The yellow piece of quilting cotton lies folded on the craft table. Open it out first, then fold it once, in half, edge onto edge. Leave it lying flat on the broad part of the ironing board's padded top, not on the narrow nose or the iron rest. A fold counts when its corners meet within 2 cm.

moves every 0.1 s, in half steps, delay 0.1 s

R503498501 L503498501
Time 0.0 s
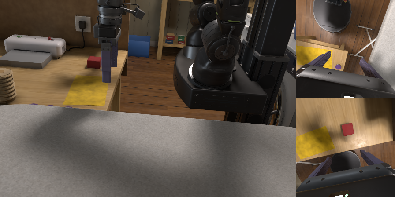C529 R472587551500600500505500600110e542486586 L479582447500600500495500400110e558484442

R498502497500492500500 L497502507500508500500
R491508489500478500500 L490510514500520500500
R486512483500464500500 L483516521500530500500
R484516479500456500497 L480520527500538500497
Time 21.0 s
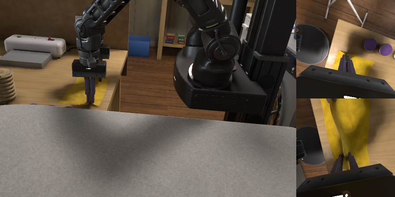C529 R456623519501600500400501494022e507511569 L458623472500600499400500495003e517500446

R499496527498500501490
R499498520
R500498512
R500498507
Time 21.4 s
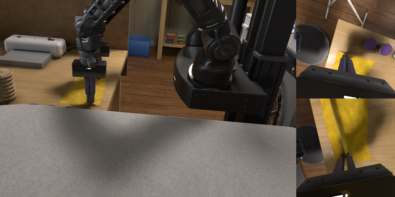C529 R455623523500600499400500494012e508510572 L458623472500600499400500495003e517500446

hold
hold
R502498499500500500496
hold
R503500501501500502496
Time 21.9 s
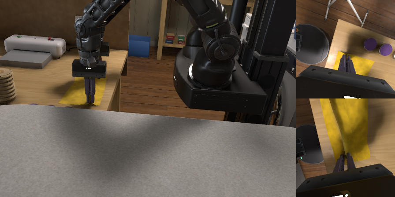C529 R455623524501600499400501494012e508510573 L458623472500600499400500495003e517500446

hold
R501498502500500500500
hold
hold
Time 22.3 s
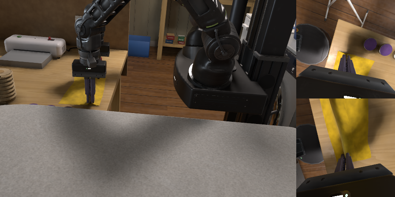C529 R455623524500600500400500494006e508509572 L458623472500600499400500495003e517500446

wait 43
R502498499500500500495
hold
hold
hold
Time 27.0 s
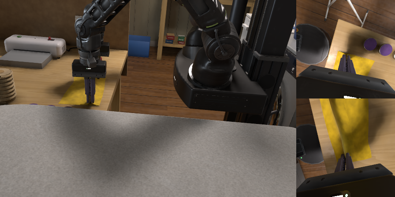C529 R455623524500600500400500494005e508510572 L458623472500600499400500495003e517500446

hold
hold
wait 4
R514478503500504500500 L508478502500502500500
R527456504500506500500 L518456502500504500500
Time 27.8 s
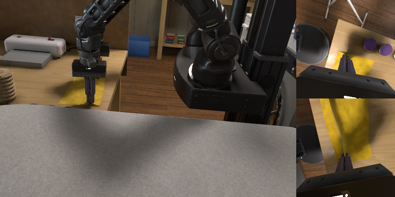C529 R455623524500600500400500494002e508510572 L458623472500600499400500495003e517500446

R539440505500506500500 L527438504501506502500
R545430507500508500500 L529430508500508500500
R548422507500510500500 L530422506500508500500
R548420507502508499500 L530420506502508499500
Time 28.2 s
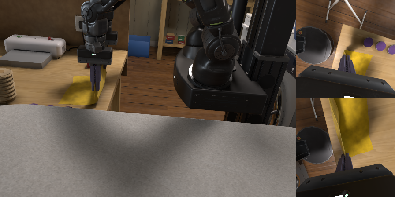C529 R464608525499600499400499501002e517500576 L464608473499600499400499500003e527493445

R546420508502506499500 L532418508502506499500
R541418512501504497500 L534418512501504497500
R540418514501502497500 L536418515
R541426516 L540426514500502500500
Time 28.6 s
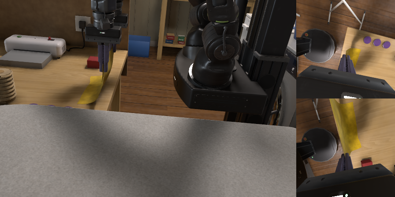C529 R473590527499600500400499505002e530491580 L471590475500600500400500504003e540487445

R550446515 L549446513
R558468512 L557468511
R556484509 L556484509
R549494506 L549494506
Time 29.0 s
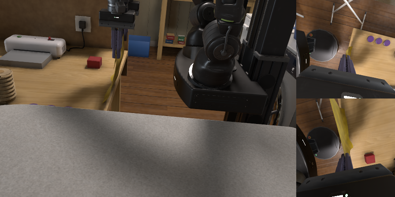C529 R483580530499600500400499505002e543486584 L480580478499600500400499505003e554484445

R529498505 L528498503
hold
L500500500
hold
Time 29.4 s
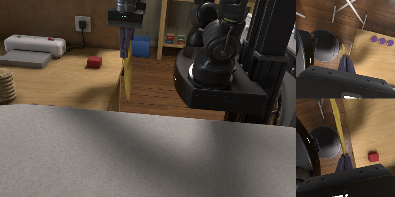C529 R489580531500600500400500505002e548484585 L487580479499600500400499505003e559483445

hold
hold
R484522501 L484522501
R463546502 L463546502499500498500
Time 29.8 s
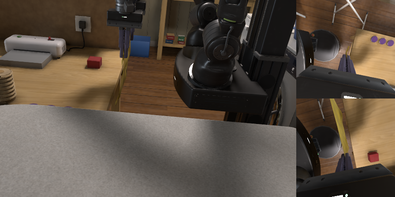C529 R489580531500600500400500505002e548484585 L487580479500600500400500505003e559483445

R447564503500502500500 L449562502
R442570502 L442568502
R437570503 L438570504
R433566503 L434566505
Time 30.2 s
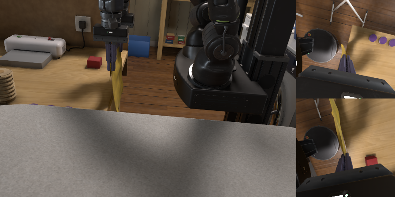C529 R477595531501600500400501505002e535489583 L474595479501600500400501505003e543486445

R436558504e438540493 L436558504
R440550503 L440550503
R447542503 L447542503
R461538502499500503500 L459536503
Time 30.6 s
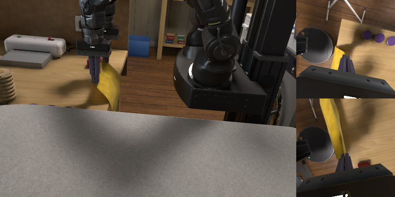C529 R464606532501600500400501505002e520498580 L462606480501600500400501505003e525494447

R488530500 L488530500
R517524501 L517524501
R535518499 L535518499
R539518498 L539518498
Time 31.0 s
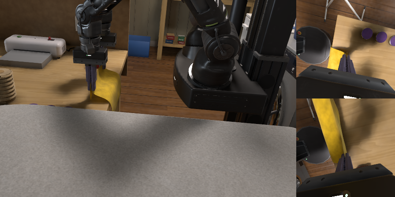C529 R462615532500600500400500505002e516502579 L459614480501600500400501505003e520497448

R537526498 L535526499
R528532499 L529532500
R516534499 L517534501
R506532501 L506532501
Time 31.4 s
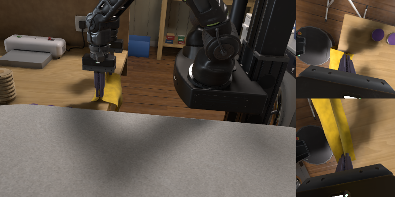C529 R468621531500600500400500505002e517501578 L466621479501600500400501505003e521496447

R503522501 L502522499
R501514502500500500512 L500510500500500500512
R501516502
L500506500
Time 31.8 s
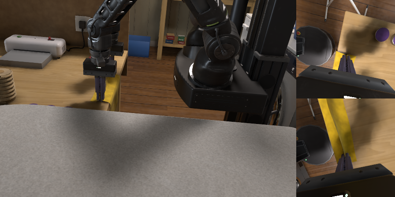C529 R469623531500600500400500505002e515502578 L466624480500600500400500505004e518498448

hold
R503506501500500500515 L503506501500500500514
R501506502 L502506499
R499506503500500500520 L499506498499500498520
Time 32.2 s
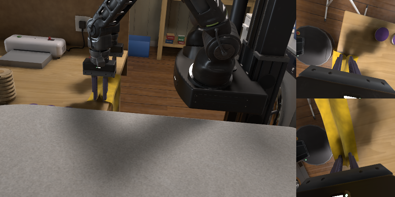C529 R468624531500600500400500505027e515503577 L466624480500600500400500505028e518498448

R495506503 L494506499
R491506501500500500520 L491506501500500500521
R488506500 L488506500
R489506502500500500521 L488506500499500498521
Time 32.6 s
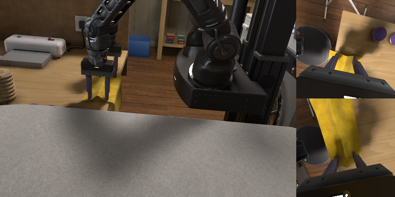C529 R467624532500600500400500505051e514503577 L464624480500600500400500505052e518499448

R487506501 L487506501
R485506503500502500521 L486506500500500500520
R485506503 L486506500
R488506503500500500519 L488506500499500498519
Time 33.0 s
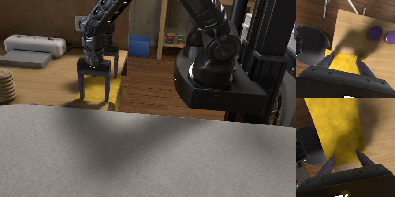C529 R463624532500600500400500506081e513505577 L461624480500600500400500505081e516500448

R488506503 L488506500
R488508503 L486506500
R487506501 L486506500
R482506502 L484506501
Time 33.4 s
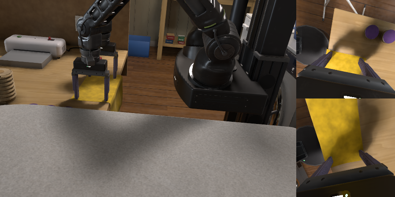C529 R460624532500600500400500506099e511506577 L458624480500600500400500505100e514501449

R473506503 L477506501
R464506504 L463506502
R451506505 L453506502
R444506505 L446506502
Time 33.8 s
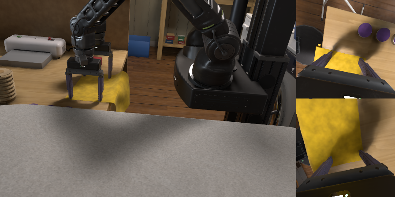C529 R454624532500600500400500506100e509509576 L451624480500600500400500505100e511504450

R441506505 L442506502
R439506506 L440506503
R439506506 L442506502
R441506505 L442506502
